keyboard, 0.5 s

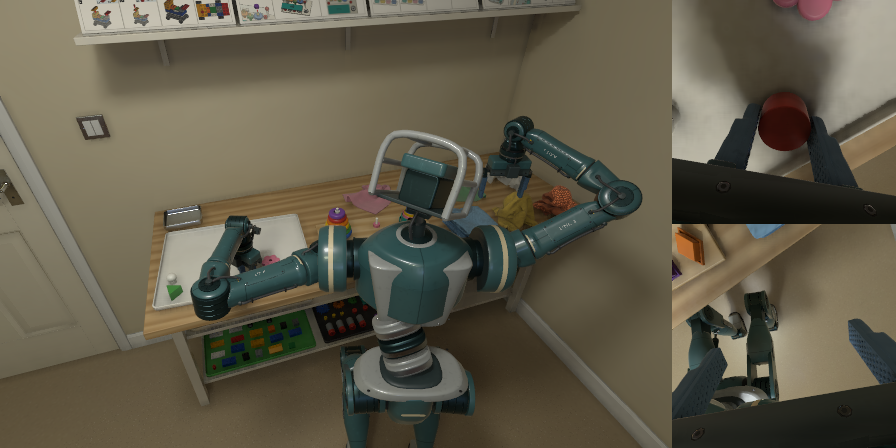R 502 620 1008, 0 100 0, 100 0 -1, 110. L -302 879 921, 0 100 0, 81 0 -58, 43. Base. Camera 909, -1 59 81, 100 1 0

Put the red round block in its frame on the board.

L> r11 x6
